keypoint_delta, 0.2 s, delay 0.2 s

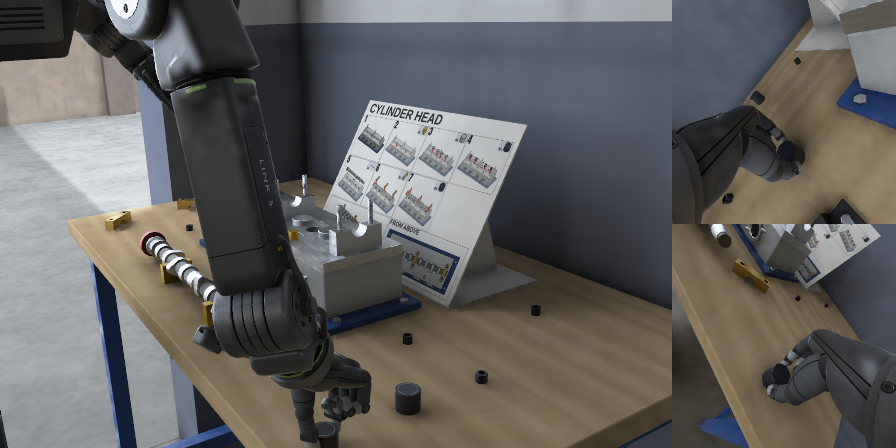R -26 419 616, 0 100 -1, 55 1 84, 15, tips 13 20 105, 13 58 106, 6 37 62, -8 34 55, -18 33 50. L -187 419 1470, 0 100 0, -96 0 -28, 15, tips 13 -19 105, 13 -57 106, 5 -36 62, -8 -34 55, -18 -33 50. Base. Camera 442, -1 30 95, 100 3 0

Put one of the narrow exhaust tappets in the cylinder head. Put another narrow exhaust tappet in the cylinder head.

R508453527507500513492500487t504535485i506467484m500500496r500500497l501500497 L520455482515500503486500495t503466486i505532484m500500496r500500497l500500498 B500500500
